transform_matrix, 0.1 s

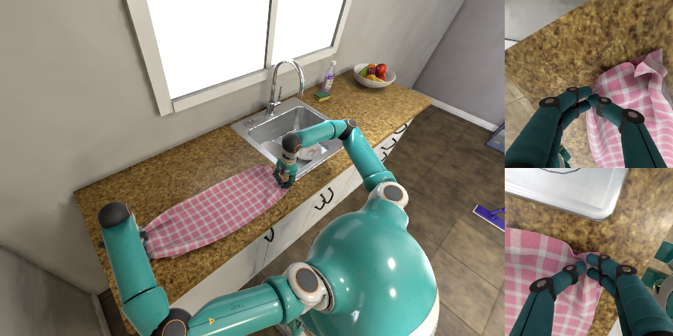R 430 -68 932, -3 0 -100, -95 -33 3, 0, tips 0 -13 146, 12 3 147, -12 4 147. L 477 522 973, -3 1 -100, 89 -46 -3, 0, tips 0 7 145, 12 -4 146, -12 -3 146. Camera 60 464 1722, 49 -45 -74, -64 -77 5
right matrix: 0.325 -0.945 -0.026 0.430 -0.946 -0.325 -0.002 -0.068 -0.007 0.025 -1.000 0.932; gripper: 0.000; thumb: 0.000 -0.013 0.146; index: 0.012 0.003 0.147; middle: -0.012 0.004 0.147
left matrix: 0.459 0.888 -0.029 0.477 0.888 -0.459 0.005 0.522 -0.008 -0.028 -1.000 0.973; gripper: 0.000; thumb: 0.000 0.007 0.145; index: 0.012 -0.004 0.146; middle: -0.012 -0.003 0.146

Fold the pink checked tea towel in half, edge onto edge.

right matrix: 0.326 -0.945 -0.027 0.430 -0.945 -0.326 -0.001 -0.068 -0.008 0.026 -1.000 0.927; thumb: 0.000 0.018 0.128; index: 0.012 -0.021 0.133; middle: -0.012 -0.018 0.134
left matrix: 0.460 0.888 -0.029 0.477 0.888 -0.460 0.006 0.522 -0.008 -0.028 -1.000 0.973; thumb: 0.000 -0.019 0.127; index: 0.012 0.018 0.133; middle: -0.012 0.018 0.133
